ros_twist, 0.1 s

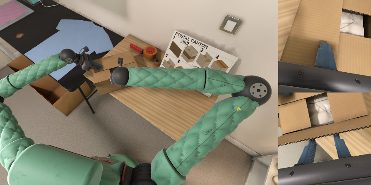R 590 -59 1002, 50 21 -84, 40 -92 0, 40. L 739 125 925, 28 -65 -70, -92 -40 0, 0. Camera 118 -226 1703, 48 6 -87, 9 -100 -2

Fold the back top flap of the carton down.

right_twist: {linear: {x: 0.127, y: 0.055, z: 0.027}, angular: {x: 0.00, y: 0.00, z: 0.00}}
right_gripper: {position: 0.040}
left_twist: {linear: {x: 0.000, y: 0.000, z: 0.000}, angular: {x: 0.00, y: 0.00, z: 0.00}}
left_gripper: {position: 0.000}
